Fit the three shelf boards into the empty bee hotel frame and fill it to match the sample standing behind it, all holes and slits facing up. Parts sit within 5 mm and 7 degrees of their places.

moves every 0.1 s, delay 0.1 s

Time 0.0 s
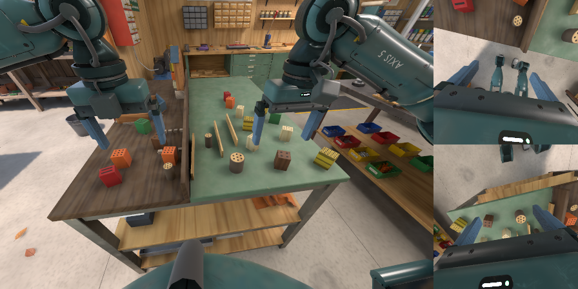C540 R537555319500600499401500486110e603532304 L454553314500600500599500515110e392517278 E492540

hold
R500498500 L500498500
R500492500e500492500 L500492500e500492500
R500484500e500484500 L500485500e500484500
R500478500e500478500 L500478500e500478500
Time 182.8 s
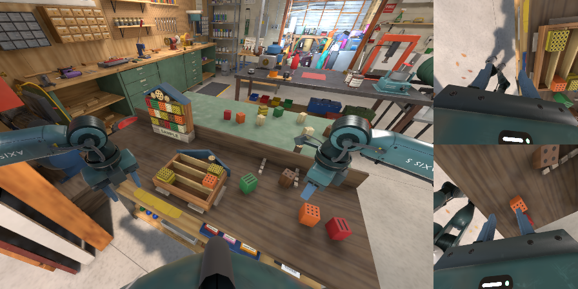C540 R569602315500600500572500570043e630550262 L432602314500600500570500572057e377537270 E500540

B473474416
B473474417
B474475418
B474475418
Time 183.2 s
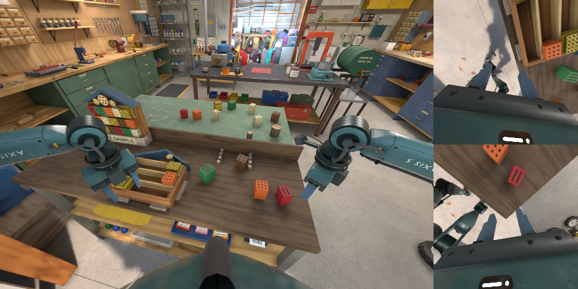C540 R569602315499600500572500570043e630550262 L432602314500600500570500572057e377537270 E500540

B475476422
B476477425
B478479432
B481481438
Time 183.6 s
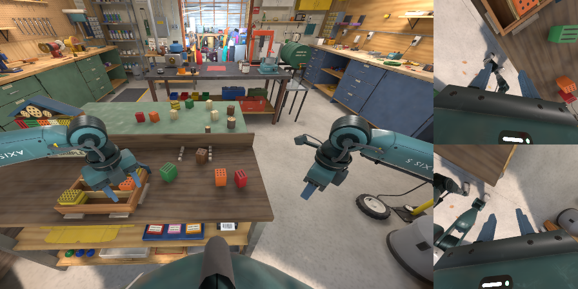C540 R569602315499600500572500570043e629550263 L432602314500600500570500572057e376537270 E500540

B483483445
B485485452
B488487461
B491490470
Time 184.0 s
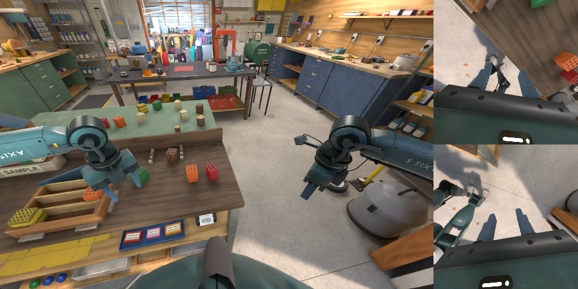C540 R569602315499600500572500570043e629550265 L432602314500600500570500572057e376537269 E500540

B494493480
B497497490
B500498494
B504495489
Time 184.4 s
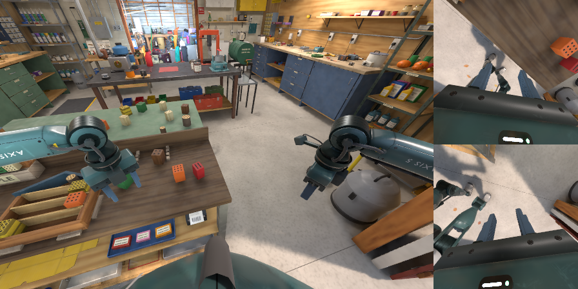C540 R569602315499600500572500570043e628550267 L432602314500600500570500572057e374537268 E500540

B508490478
B513484466
B516479455
B519475445
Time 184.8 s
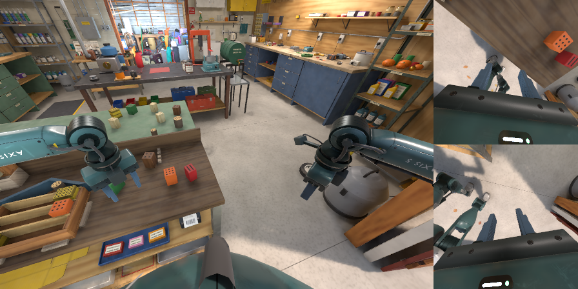C540 R569602315500600500572500570043e630550266 L432602314500600500570500572057e377537271 E500540

B521471437
L501500500 B523467430
B525465425
B527463422
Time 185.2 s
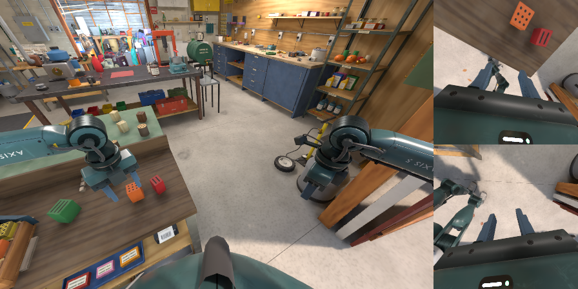C540 R569602315500600500572500570043e631550265 L432602314500600500570500572057e378537273 E500540

B527463420
B527462419
B526463420
B526463422
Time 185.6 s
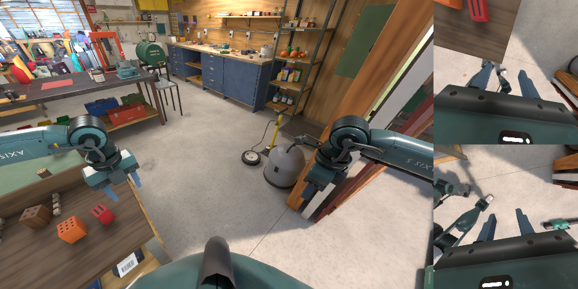C540 R569602315499600500572500570043e631550265 L432602314500600500570500572057e378537273 E500540

B525466427
B523469434
B520473442
B517477450
